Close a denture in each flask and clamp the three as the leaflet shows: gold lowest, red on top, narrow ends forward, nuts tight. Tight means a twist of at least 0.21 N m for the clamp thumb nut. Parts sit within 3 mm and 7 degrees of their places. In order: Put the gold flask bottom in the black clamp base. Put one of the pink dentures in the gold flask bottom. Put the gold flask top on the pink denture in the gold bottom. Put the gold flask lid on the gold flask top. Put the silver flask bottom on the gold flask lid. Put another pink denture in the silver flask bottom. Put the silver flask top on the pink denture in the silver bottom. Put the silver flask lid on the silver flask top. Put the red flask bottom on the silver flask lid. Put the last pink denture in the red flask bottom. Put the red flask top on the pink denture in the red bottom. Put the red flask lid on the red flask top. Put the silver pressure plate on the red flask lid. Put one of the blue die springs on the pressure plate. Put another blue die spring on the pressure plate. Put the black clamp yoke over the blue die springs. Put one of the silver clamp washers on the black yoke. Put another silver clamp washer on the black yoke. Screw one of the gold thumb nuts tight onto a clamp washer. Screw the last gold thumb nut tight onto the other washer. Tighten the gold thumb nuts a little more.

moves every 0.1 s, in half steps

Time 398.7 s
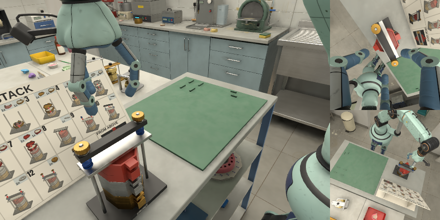C532 R471539336500600499518501598074t500455647i539523647m461523647e555485349

R557476545
R553480541
R541486529
R526492517
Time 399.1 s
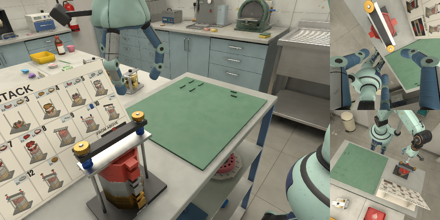C532 R481535343500600499518501598074t500455647i539523647m461523647e567477353

R511496507
hold
hold
hold
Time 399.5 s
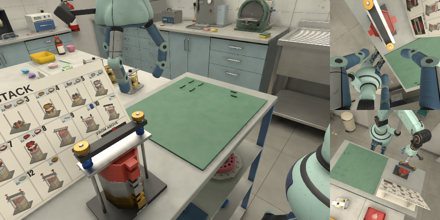C532 R482534344500600500518500598074t500455647i539523647m461523647e568476354

hold
hold
hold
hold
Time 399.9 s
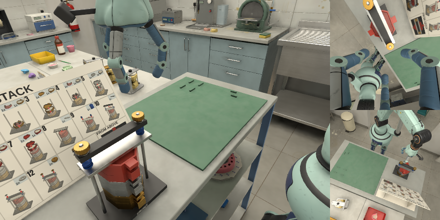C532 R482534344500600500518500598074t500455647i539523647m461523647e568476354

hold
hold
hold
hold
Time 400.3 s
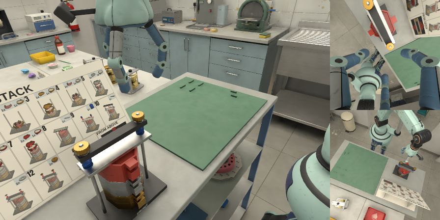C532 R482534344500600500518500598074t500455647i539523647m461523647e568476354

done
